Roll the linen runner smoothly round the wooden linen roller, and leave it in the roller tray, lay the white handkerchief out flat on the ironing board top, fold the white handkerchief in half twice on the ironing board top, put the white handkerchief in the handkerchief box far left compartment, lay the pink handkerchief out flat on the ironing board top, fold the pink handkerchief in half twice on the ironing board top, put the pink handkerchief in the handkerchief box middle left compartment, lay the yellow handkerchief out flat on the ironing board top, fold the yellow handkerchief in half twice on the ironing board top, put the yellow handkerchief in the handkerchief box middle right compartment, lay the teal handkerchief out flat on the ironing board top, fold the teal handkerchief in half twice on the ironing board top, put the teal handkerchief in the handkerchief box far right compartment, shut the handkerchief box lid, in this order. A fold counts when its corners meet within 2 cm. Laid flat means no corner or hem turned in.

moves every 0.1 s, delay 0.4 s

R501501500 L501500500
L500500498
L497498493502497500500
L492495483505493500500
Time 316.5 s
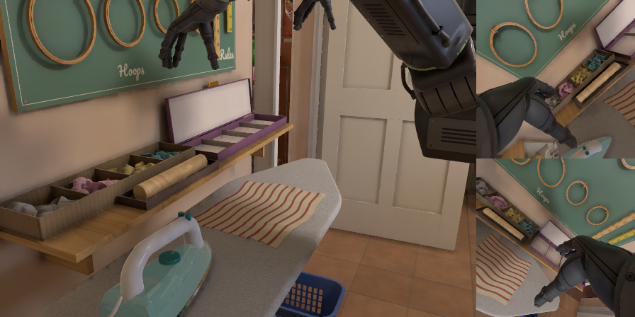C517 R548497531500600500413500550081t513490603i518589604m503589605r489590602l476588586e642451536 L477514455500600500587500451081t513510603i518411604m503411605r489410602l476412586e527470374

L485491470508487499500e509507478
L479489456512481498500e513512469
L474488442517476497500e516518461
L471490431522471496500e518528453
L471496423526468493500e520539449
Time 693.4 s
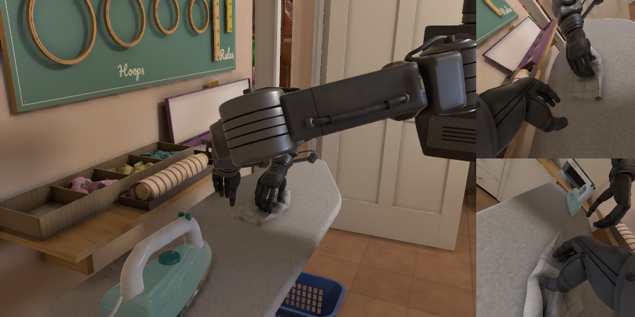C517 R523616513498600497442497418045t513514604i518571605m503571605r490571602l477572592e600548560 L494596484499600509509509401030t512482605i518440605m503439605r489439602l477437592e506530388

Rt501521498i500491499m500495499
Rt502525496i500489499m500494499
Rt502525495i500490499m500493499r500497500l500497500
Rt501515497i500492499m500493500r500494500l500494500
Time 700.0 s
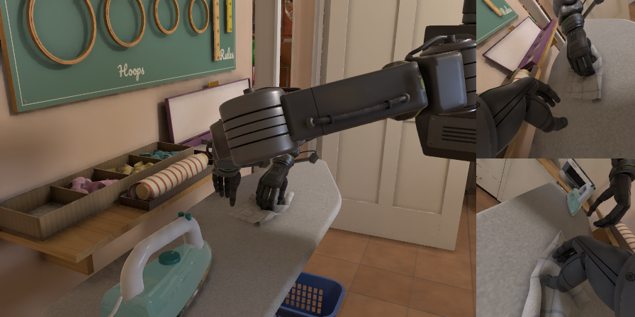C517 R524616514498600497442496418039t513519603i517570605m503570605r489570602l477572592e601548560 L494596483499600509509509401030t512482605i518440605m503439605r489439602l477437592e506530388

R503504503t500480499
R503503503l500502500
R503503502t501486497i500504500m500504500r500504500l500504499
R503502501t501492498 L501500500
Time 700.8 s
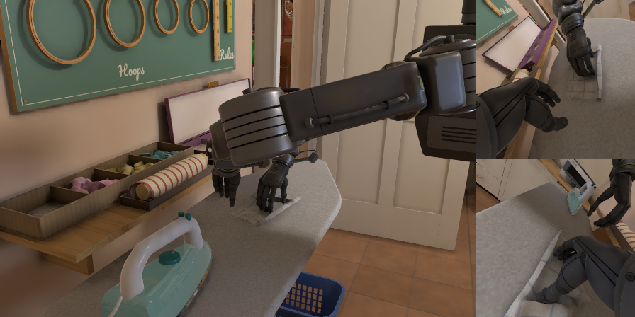C517 R524616515498600498442497418071t512491603i517575605m503575605r489576603l477576591e601548560 L494596484499600509509509401030t512482605i518440605m503439605r489439602l477437592e506530388

Rt500501501
R502503501t501503501i500501500m501504500
Rt501504501m500500501
Rt500506502i500498501r500499500l500499501
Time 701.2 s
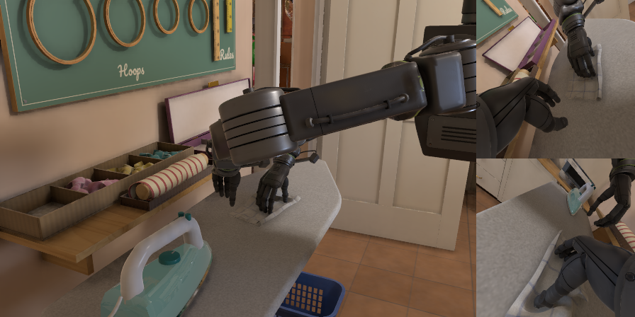C517 R524616515498600497442497418081t513488602i518581605m503582605r489581603l477582589e602548561 L494596484499600509509509401030t512482605i518440605m503439605r489439602l477437592e506530388

Rt500513503i500495501m499496501r500496500l500496502
Rt500519503i500491501m500494500
Rt501527503i500489501m500492500
Rt501527502i500490500
Rt501521501i500494500r500498500l500499501
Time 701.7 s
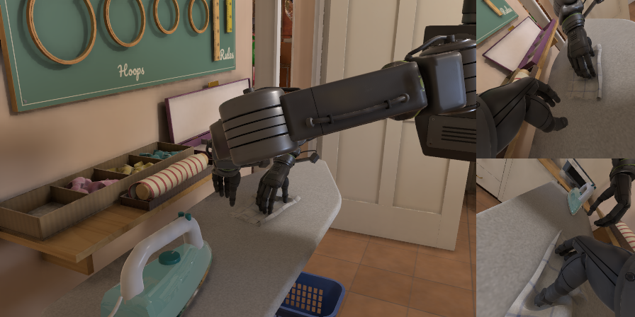C517 R524616515498600498442497418081t513490603i518582605m504587605r489582603l477583589e602548561 L494596484499600509509509401030t512482605i518440605m503439605r489439602l477437592e506530388

Rt501512500i500500499r500497500l500498501
R500501499500500500500t501508500r500496500l500497501
R500497499499500501500t501505500i500503500r500496500l500497501
R500492498t500504500i500502500r500497500l500497501
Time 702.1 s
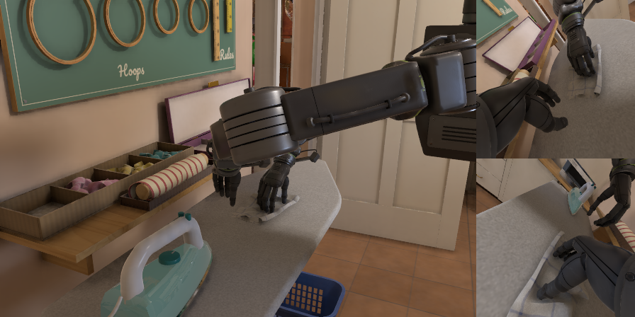C517 R525616516498600498442498418064t512499605i517572606m504580605r489579603l477579590e602548561 L494596484499600508509509401030t512482605i518440605m503439605r489439602l477437592e506530388

R500487498r500497500
R501484498t500499500i500501500
R502483501498500502500t500498500i500502500r500500499
R503484505496499503500t500496499i500504499r500505500l500504498
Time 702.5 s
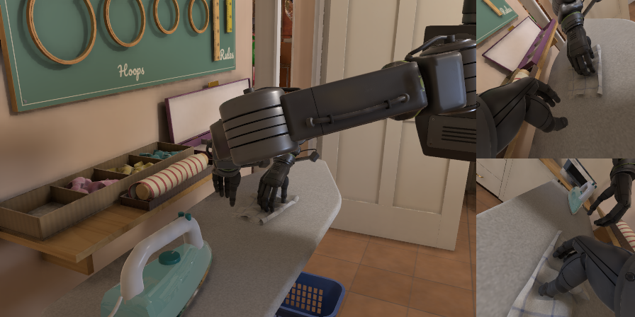C517 R525616516499600499442498418059t513504605i517572606m504579606r489575603l477576591e602548561 L494596484499600508509509401030t512482605i518440605m503439605r489439602l477437592e506530388

R504486510494499504500m500498499
R506486514493499504500i500501500m500499500r500501500l500502500
R508487518492500504500t501500500i500498500
R509487523492500505500t500508500i500494500m500498500r500495500l500497501
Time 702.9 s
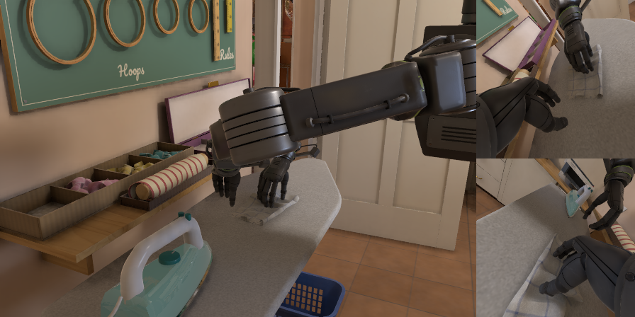C517 R524611515498600497442497418059t513505605i518573606m504579606r489572602l477574592e603546562 L494596484499600509509509401030t512482605i518440605m503439605r489439602l477437592e506530388

R511488530493500505500t500504500i500497500m500496500r500497500l500496501
R512489536493500505500t500505500i500496500m500495500r500497500l500496501
R515489542493500505500t500504500i500496500m500495500r500496500l500496500
R518491547492500505500t500504500i500495500m500495500r500496500l500496500e525497507
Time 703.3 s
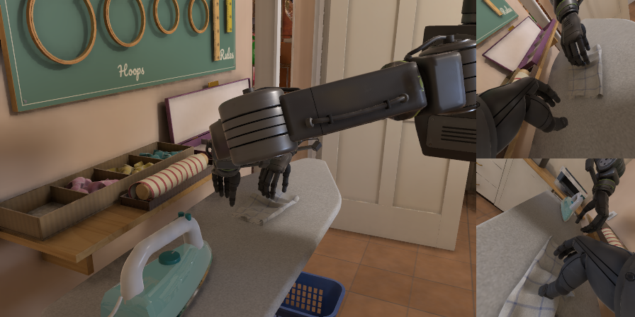C517 R526607519494599491443489418062t513502604i518576605m504578605r489575602l477577591e608546564 L494596484499600509509509401030t512482605i518440605m503439605r489439602l477437592e506530388

R520491551493499505500t500504500i500495500m500495500r500495500l500496500
R522492554493499505500t500504500i500496500m500495500r500496500l500496500
R523493557493500505500t500504500i500495500m500495500r500495500l500495500
R524494560493500505500t500504500i500497500m500495500
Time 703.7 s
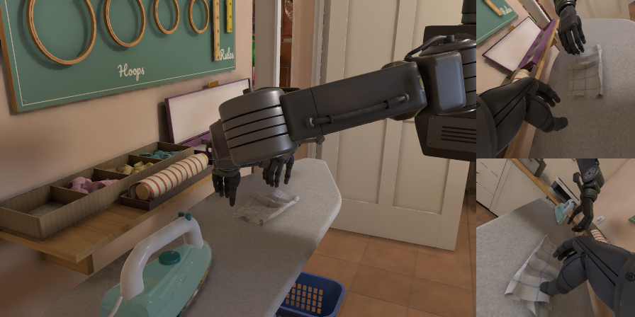C517 R529603529488598483444480420051t513508605i517570605m504573605r489571602l477572592e616546566 L494596484499600509509509401030t512482605i518440605m503439605r489439602l477437592e506530388

R520496550494500504500m500499500
R513497532t500509499i500495500m500498500
Rt500501500i500499500
Ri500501500
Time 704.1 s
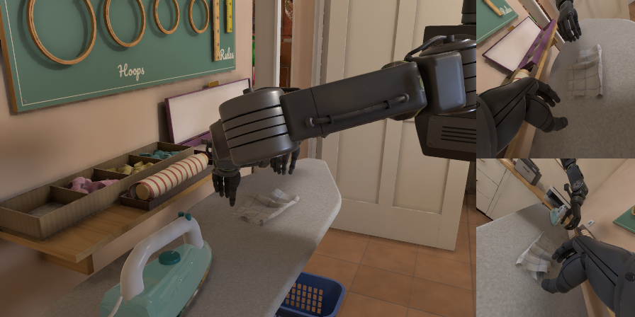C517 R535600544484596476446470421040t513513605i517565605m504567605r489565602l477566592e623545568 L494596484499600509509509401030t512482605i518440605m503439605r489439602l477437592e506530388

hold
hold
R489502487501501499500t500501500i500499500m500499500r500499500l500499500
R477502475502502499500t500504500i500498500r500498500l500498500e484501498
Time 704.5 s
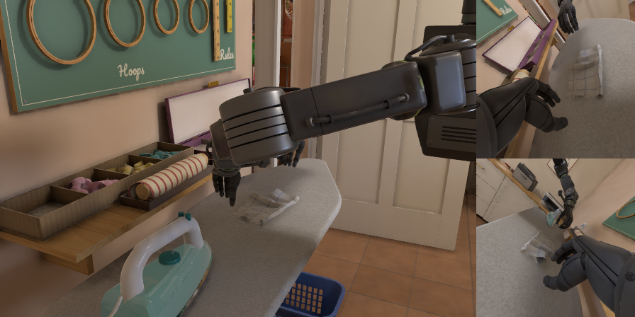C517 R539599557480593470447464423031t513519604i517560605m504564605r489563602l477565592e626545568 L494596484499600508509509401030t512482605i518440605m503439605r489439602l477437592e506530388

R469504466502502499500t501511498i500494499m500497499
R467505465503503499500t500501500i500499500m500499500r500498500l500498500
R469506466503503499500t500506499i500497500m500497500
R472507469503503498500t499497501i500500501m500499501r500498500l500498500
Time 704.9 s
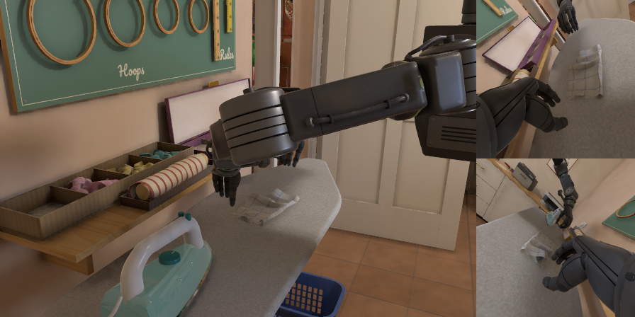C517 R538599556481594471447465423033t513516605i517562605m504563605r489563602l477564592e625545568 L494596484499600508509509401030t512482605i518440605m503439605r489439602l477437592e506530388

R475508473503503498500t500502500i500499500m499500500
R479510476502503498500t500508498i500495499m500498499r500498500l500498500
R482512479502503499500t500499500i500499500m500498500
R485513482503503499500t500498500i500499500m500497500r500498500l500498500
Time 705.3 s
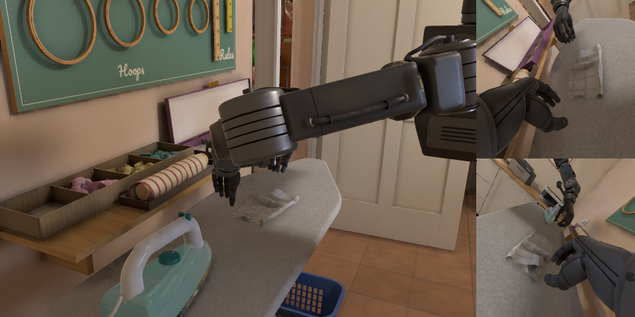C517 R528600546481595474444468424024t513523604i517559605m504560605r490561602l477562592e619547567 L494596484499600508509509401030t512482605i518440605m503439605r489439602l477437592e506530388

R490515486503503499500t500499500m500500501
R494517490503503499500t501507498i500496499m500499499e491502496
R497522495t500501500i500499500m500499500
R500526498t500505499i500496499m500497499
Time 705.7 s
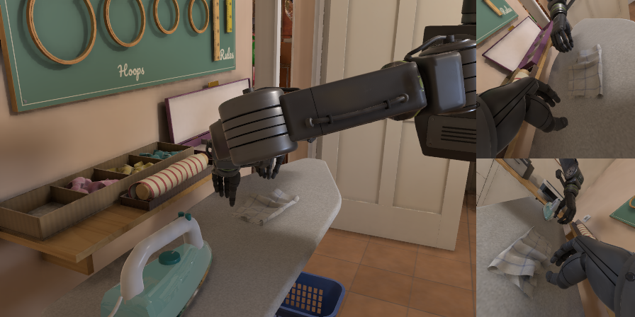C517 R521603539483596477441471425020t513525603i517556605m504558605r490558602l477560592e612548565 L494596484499600508509509401030t512482605i518440605m503439605r489439602l477437592e506530388

R500521499t499494502i500502501m500499501
R501514500
hold
hold
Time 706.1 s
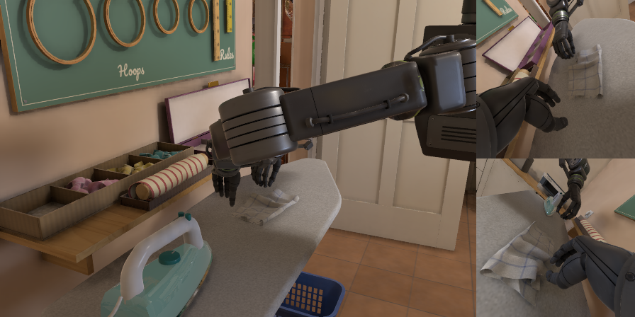C517 R519609536483597480439474426016t513527603i517555605m504557605r490557602l477559592e609550563 L494596484499600508509509401030t512482605i518440605m503439605r489439602l477437592e506530388

hold
hold
hold
R501501499
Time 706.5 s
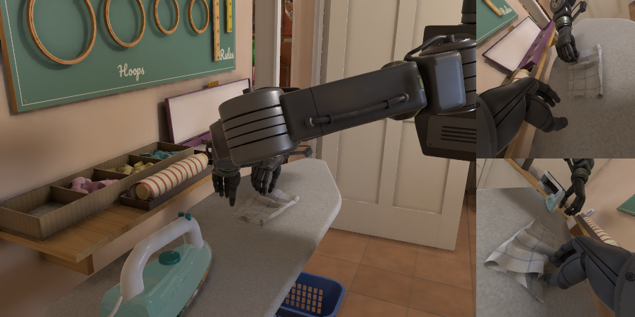C517 R519613536483597480438474426022t512522605i517556606m503556606r490557602l477559592e608552561 L494596484499600508509509401030t512482605i518440605m503439605r489439602l477437592e506530388

hold
R501502499
hold
R501502500
R501502501
R502502503
R503502506
R503502508
R503502508
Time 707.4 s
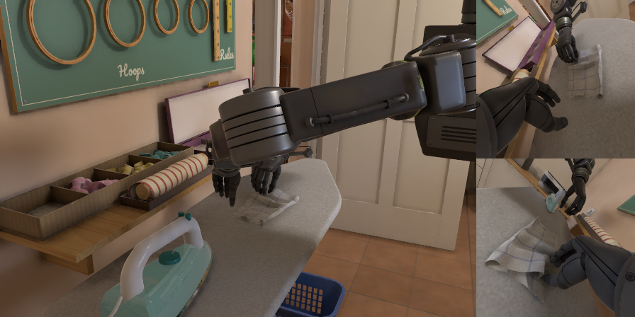C517 R519614536483597480438474426022t512522605i517556606m503556606r490557602l477559592e608552561 L494596484499600508509509401030t512482605i518440605m503439605r489439602l477437592e506530388

R503502508
R503502508
R504502508
R504502508
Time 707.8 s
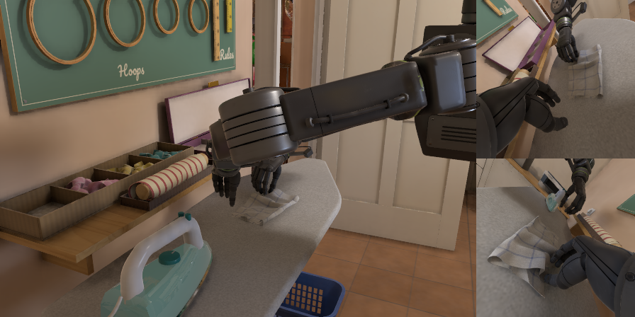C517 R519614537483597480438474426022t512522605i517556606m503556606r490557602l477559592e608553561 L494596484499600509509509401030t512482605i518440605m503439605r489439602l477437592e506530388

R503502508
R503502507
hold
hold
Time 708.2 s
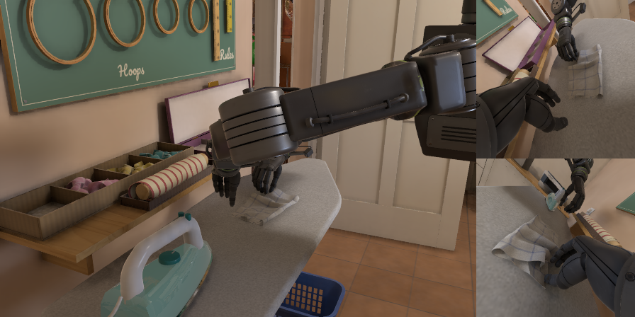C517 R520615540483597480438474426022t512522605i517556606m503556606r490557602l477559592e609553561 L494596484499600509509509401030t512482605i518440605m503439605r489439602l477437592e506530388

R501501501
hold
hold
hold
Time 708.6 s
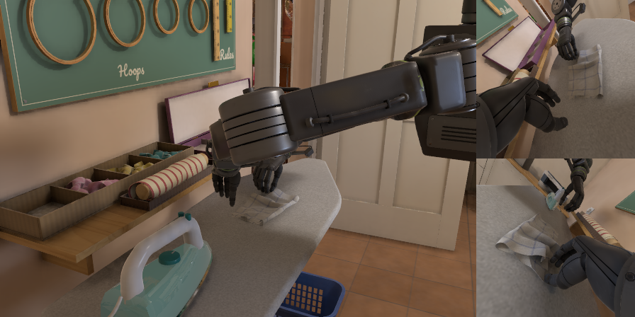C517 R521615542483597480438474426021t512522605i517556606m503556606r490557602l477559592e609553561 L494596484499600509509509401030t512482605i518440605m503439605r489439602l477437592e506530388

R501495500
R501489500t500498500
R501483500t500499500
R501481500t500498500i500502500m500502500r500501500l500501500
R503480501500498500500t500499500
R507480504500496500500t500499500i500502500r500502500l500502500
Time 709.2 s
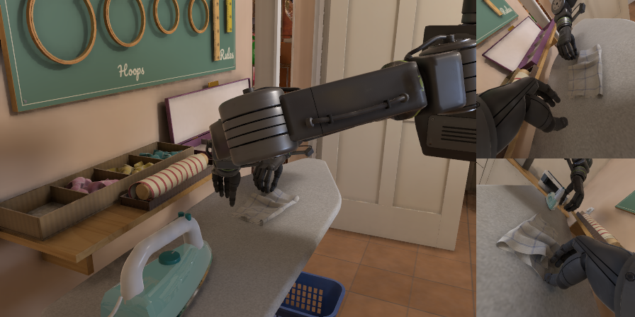C517 R521614543483597480438474426022t513522605i517556606m503556606r490557602l477559592e609552561 L494596484499600508509509401030t512482605i518440605m503439605r489439602l477437592e506530388

R515480509500493500500t500498500i500502500m500502500r500502500l500502500
R523480514499492500500r500502500l500502500
R532481518499492500500t500497500i500503500m500503500r500502500l500503500
R539482522499492500500t500498500i500502500m500502500l500502500
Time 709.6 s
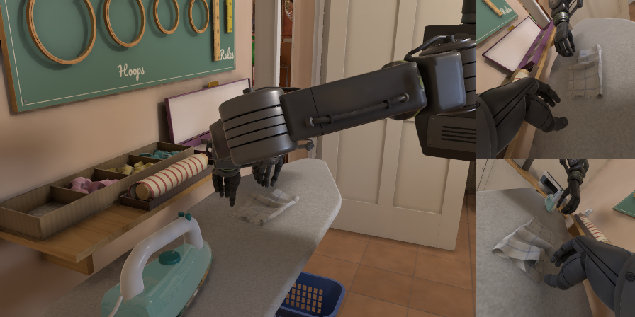C517 R521609543483597480439474425024t512521605i517557606m503558606r490558602l477559592e610550563 L494596484499600509509509401030t512482605i518440605m503439605r489439602l477437592e506530388

R546483526500492499500t500497500i500503500m500503500r500503500l500503500e531484513
R547485529500492499500e532483512
R537489523
R523494513499496500500
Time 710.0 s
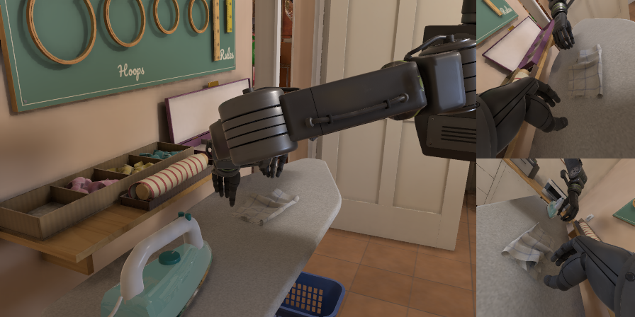C517 R527603546485597479444474421028t512519605i517560606m503560606r489560602l477562592e615547566 L494596484499600509509509401030t512482605i518440605m503439605r489439602l477437592e506530388

hold
hold
R501500500
hold
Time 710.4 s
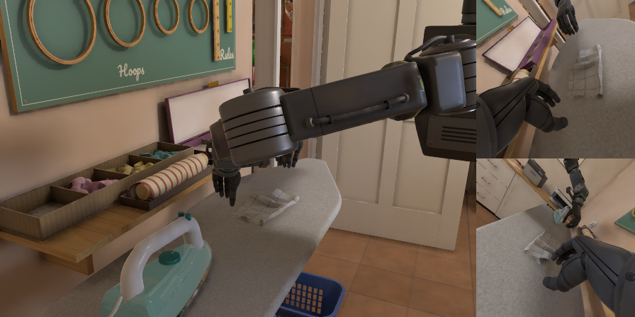C517 R540598554487597478450474417034t512516605i518563606m503563606r489563602l476565592e624543569 L494596484499600508509509401030t512482605i518440605m503439605r489439602l477437592e506530388

R498500498t500501500i500499500m500499500r500499500l500499500
R487501488500502500500
R473502477500503500500t500502500i500498500r500498500l500498500
R465503469500505500500m500499500
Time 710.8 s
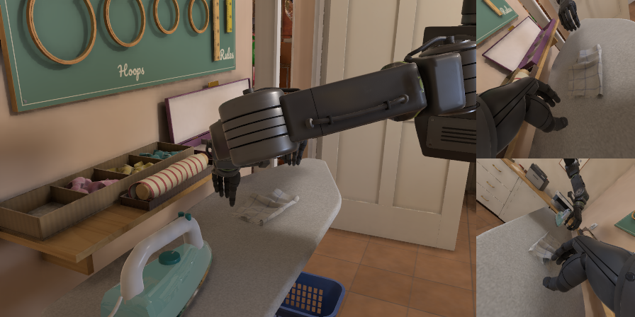C517 R542597556487596477452473416034t512516605i518563606m503563606r489563602l476565592e626542570 L494596484499600508509509401030t512482605i518440605m503439605r489439602l477437592e506530388

R464504466501505500500t500502500i500498500m500498500r500498500l500498500
R467507467501506500500t501505499i500497499m500497499
R470509469501506500500t500502500i500498500r500498500l500498500e478506492
R474511472500506501500t500504499i500497499e480506492
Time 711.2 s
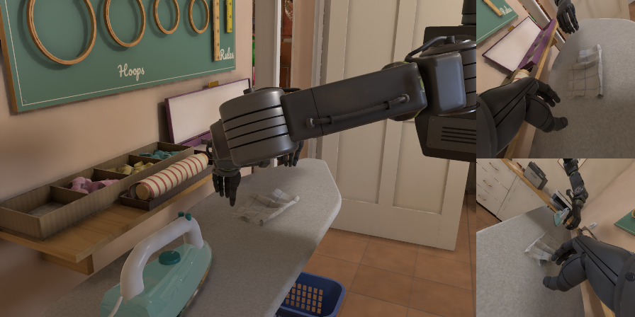C517 R538598552487596477450473417032t512517605i517561606m503562606r489562602l476563592e624543569 L494596484499600508509509401030t512482605i518440605m503439605r489439602l477437592e506530388

R477512476500505501500t500500501i500499500m500498500r500498500l501498500
R481514481500505501500t500505499i500497499m500499500
R484516485500505500500t500500501i500499500m500499500r500498500l500498500
R489518489500506500500t500504499i500499500
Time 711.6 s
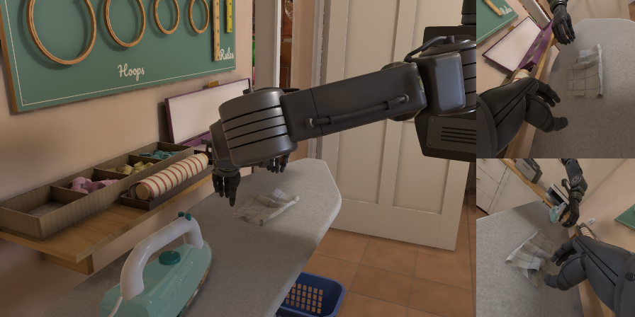C517 R527600542486597478445474420026t513521604i517559605m503559605r490560602l476561592e616546567 L494596484499600508509509401030t512482605i518440605m503439605r489439602l477437592e506530388

R493520493500506500500t501510497i500496499m500497499l500499500
R496524496t500499500i500500501m500499500
R498526498i500501501
R499522498
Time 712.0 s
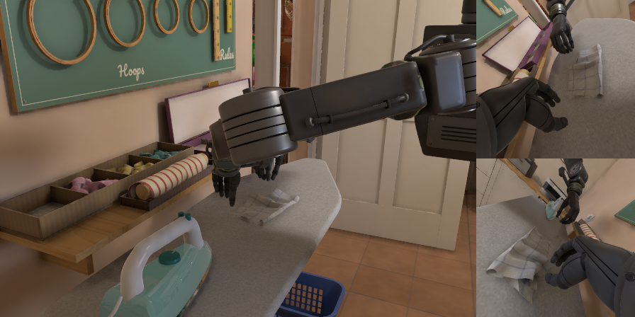C517 R521604537485597479441474423022t513523604i517556605m503558605r490558602l477559592e611548564 L494596484499600508509509401030t512482605i518440605m503439605r489439602l477437592e506530388

hold
hold
hold
hold
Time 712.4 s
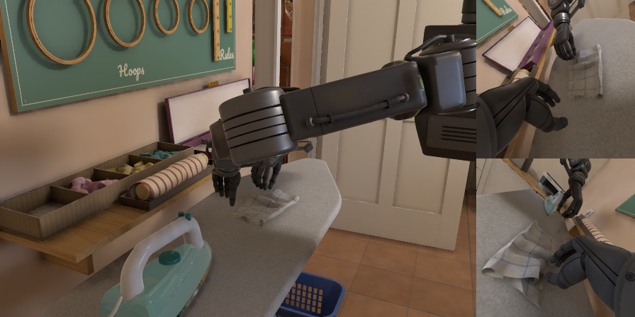C517 R519611535484597479438474426020t513524604i517556605m503557605r490557602l477559592e609551562 L494596484499600508509509401030t512482605i518440605m503439605r489439602l477437592e506530388

hold
R502502499
R505504499
R507506499
R506505499
R504504499
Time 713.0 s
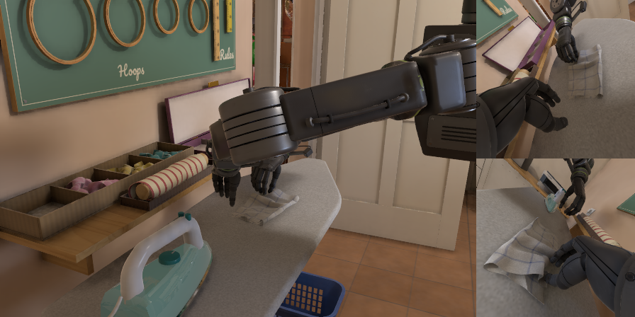C517 R519613535484597480438474426022t513522604i517556606m503557605r490557602l477559592e608553561 L494596484499600508509509401030t512482605i518440605m503439605r489439602l477437592e506530388

R502503500
R501503500
R501504500
R501504501
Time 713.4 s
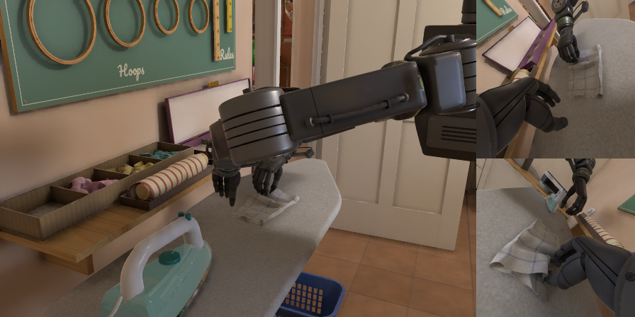C517 R520614535484597480438474426022t513522604i517556606m503557605r490557602l477559592e609554561 L494596484499600508509509401030t512482605i518440605m503439605r489439602l477437592e506530388

R502503503
R502502505t500498501
R503502507t500497501
R503502508t499495501
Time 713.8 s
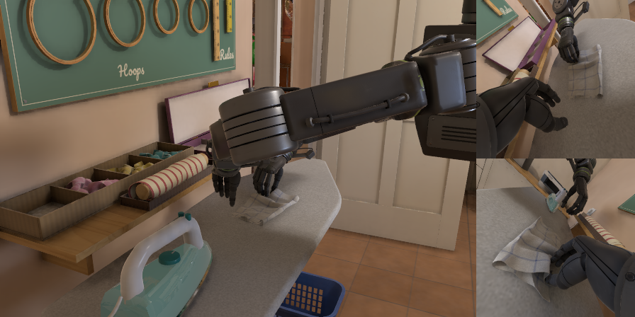C517 R521615535484597480438474426021t513523604i517556606m503557605r490557602l477559592e610554561 L494596484499600509509509401030t512482605i518440605m503439605r489439602l477437592e506530388

R504502509t499494501
R504502509t498493501
R504502509t498493501
R504502509t498493501
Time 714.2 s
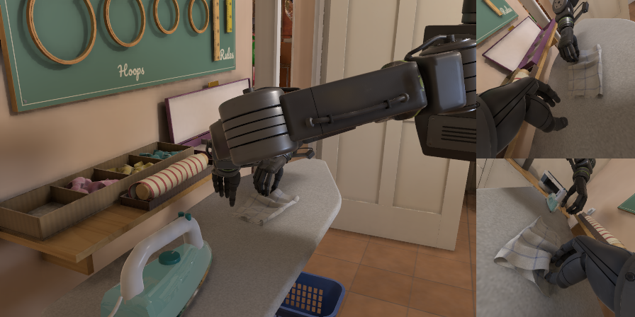C517 R521615537484597480438474426018t514526604i517556606m503557605r490557602l477559592e610554561 L494596484499600509509509401030t512482605i518440605m503439605r489439602l477437592e506530388

R503503509t498492502
R503503508
Rt498492501
Rt498491501
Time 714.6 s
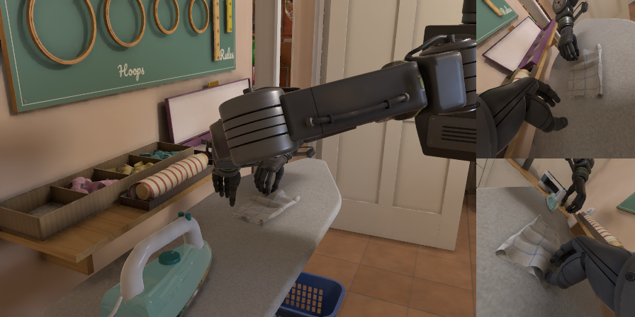C517 R522615539484597480438474426020t513524604i517556606m503557605r490557602l477559592e610554561 L494596484499600509509509401030t512482605i518440605m503439605r489439602l477437592e506530388

R502503502
Rt498490501
hold
Rt498490501
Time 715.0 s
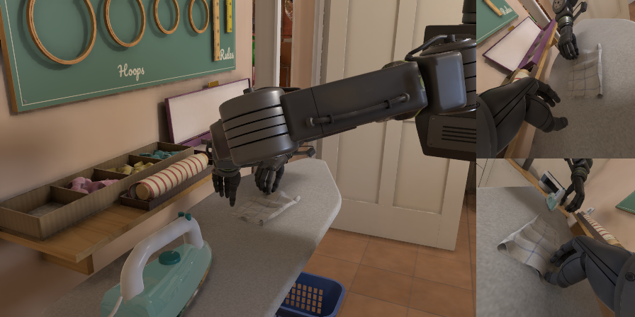C517 R522615541484597480438474426020t513524604i517556606m503557605r490557602l477559592e611554561 L494596484499600509509509401030t512482605i518440605m503439605r489439602l477437592e506530388

R501499501
R502491501t499490501 L500499499
R501485501 L499498498
R501481500t500495500 L499496496
R501482498501503500500t501505500 L499496495501500500500t500501500i500499500r500499500
R501484496502508498500t501507499 L499495493502500500500
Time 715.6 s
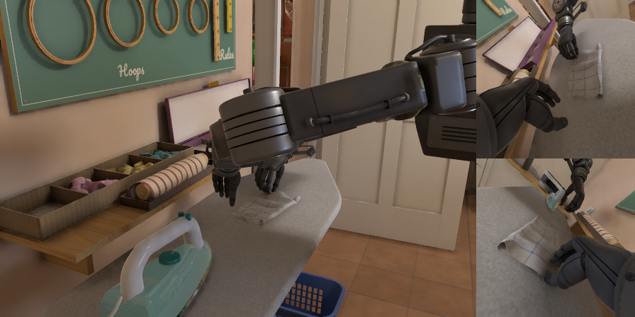C517 R522615542484597480438474426022t512522605i517556606m503557605r490557602l477559592e611554561 L494596484499600509509509401030t512482605i518440605m503439605r489439602l477437592e506530388

R501488492502513497500t501507499r500501500l500501500 L498495493m500499500l499499500
R501490486502517496500 L497495492503500500500
R502491479503518496500t500501500i500501500m500501501 L497495492t500501500i500499500r500499500l500499500
R502490474503519496500m500501500e504478511 L497494491503500500500l500499500
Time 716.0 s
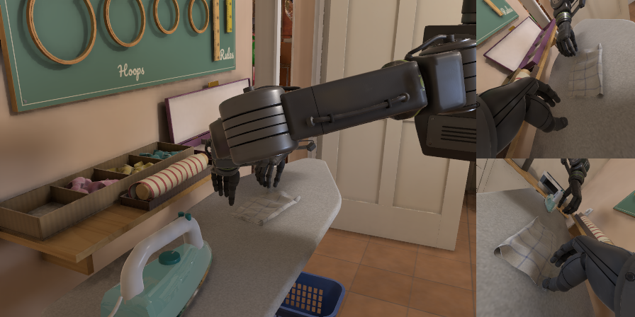C517 R522610542484597480437474426030t512514605i517556606m503557605r490557602l477559592e612551563 L494595483499600509509509401030t512482605i518440605m503439605r489439602l477437592e506530387

R502490468503519496500i500501500m500501500 L496493490503499501500t500501500m500499500r500499500l500499500
R501491465502519496500i500501500 L496492489503499501500
R500492462502519496500m500501500r500501500l500501500 L497492489503500500500t500501500i500499500m500499500r500499500l500499500
R500494462502519496500 L497493489503500500500
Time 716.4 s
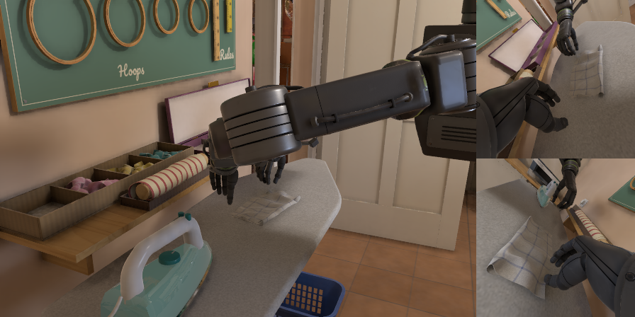C517 R522607539485598485426479436023t513521604i517557606m503557605r490558602l477559592e615548566 L493594481499599511509511401032t512483605i518439605m503438605r489438602l477436592e507529384

R499495464502519497500t500499500i500501500 L497493490503500500500t500502500i500499500m500499500r501499500l500499500
R498497468502519497500 L498493491
R497498471502519497500 L499492492503499500500i500499500r500499500l500499500
R496500473502519498500 L500491492
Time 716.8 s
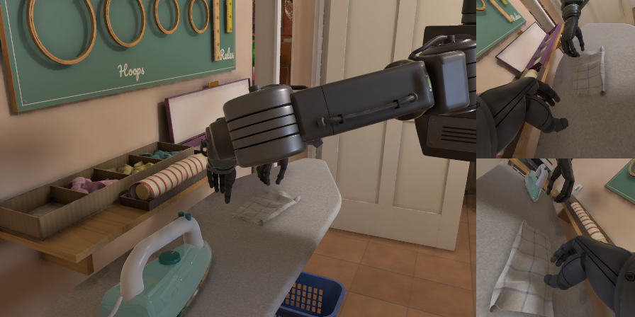C517 R523604530488599492414485451025t512521605i517558606m503558605r490558602l477560592e615542568 L491591478498599514510514401033t512483605i518438605m503437605r489437603l477435592e508528380

R496502473501518499500 L499491492503498500500m500499500r500499500l500499500
R495502473501517500500 L499490492503498500500
R494503474500517500500 L499490493503497501500t501501500i500499500r500499500l500499500
R493503474500517500500 L499489493503497501500
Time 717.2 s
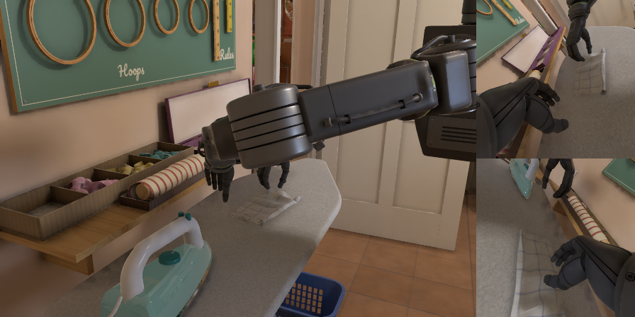C517 R522603519491600496406490469026t512520605i517559606m503558605r490559602l477560592e612546566 L490589475498599517510517402036t512485605i518437605m503436605r490436602l477435592e509527377

R493505474500517499500 L499490494
R493506474500517499500e479517477 L499489494503497500500
R493507474500516499500 L500489494t500501500m500499500r500499500l500499500
R492509474500516499500 L500489495503497500500
